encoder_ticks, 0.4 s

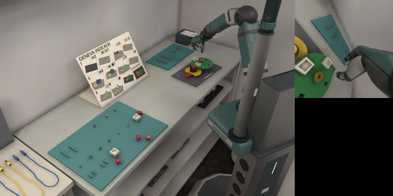R joints 9 27 101 9 -38, 677 -107 115, 14 -39 -91, 94 34 0, 20, tips 15 23 124, 15 71 125, 6 43 74. Torso joints 592. Base. Camera -678 886 960, 73 -33 -60, -42 -91 -1
2151,2357,3193,2149,1621,20,15,23,124,15,71,125,6,43,74,592,0,0,2048

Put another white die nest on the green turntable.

2151,2355,3196,2147,1621,20,15,23,124,15,71,125,6,44,74,592,-10,0,2046
